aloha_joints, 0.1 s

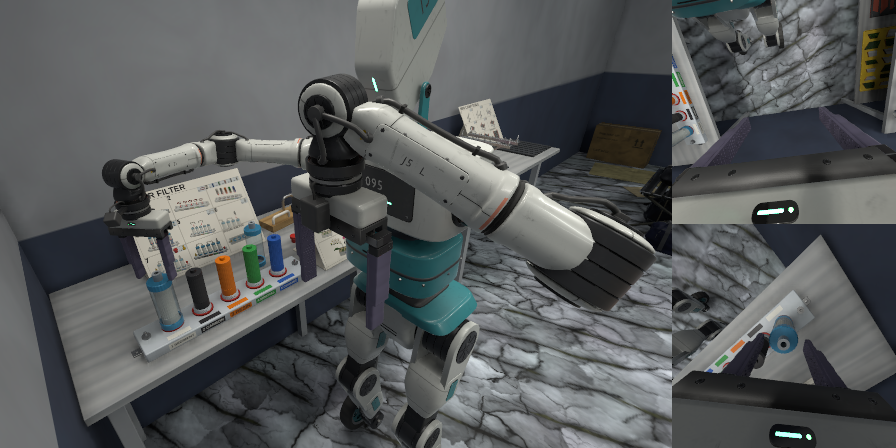R joints 94 53 -88 77 -89 95 -16, 535 -367 1000, 0 0 -100, 65 -76 0, 73. L joints 110 37 -73 99 112 -115 69, 406 170 1186, 0 0 -100, 0 100 0, 128. Torso joints 393. Base. Camera 669 468 1516, -58 -66 -48, -74 67 -2
[1.921, 0.650, -1.280, 1.720, 1.955, -2.007, 1.197, 1.00, 1.637, 0.917, -1.539, 1.346, -1.548, 1.657, -0.280, 0.57, 0.393, 0.000, 0.000, 0.000]

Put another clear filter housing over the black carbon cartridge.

[1.920, 0.650, -1.281, 1.722, 1.954, -2.005, 1.199, 1.00, 1.693, 0.940, -1.518, 1.373, -1.529, 1.736, -0.247, 0.62, 0.393, 0.000, 0.000, 0.000]
